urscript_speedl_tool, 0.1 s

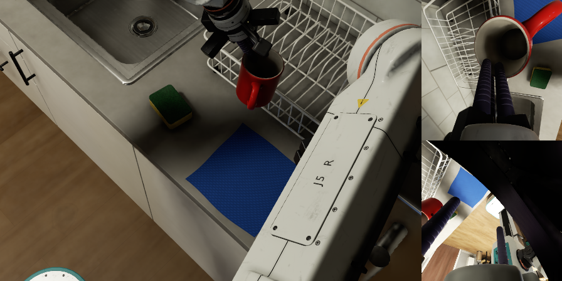R 190 616 292, 0 100 0, 72 0 -70, 116. L 96 717 602, 43 90 10, -62 38 -68, 11. Camera 1875, 1 87 49, 100 -1 0

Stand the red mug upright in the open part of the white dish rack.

speedl(in_tool([0.000, 0.000, 0.000, 0.00, 0.00, 0.00]), a=5) # right
rq_move(0) # right
speedl(in_tool([-0.164, -0.187, 0.037, 0.38, -0.50, -1.07]), a=5) # left
rq_move(254) # left
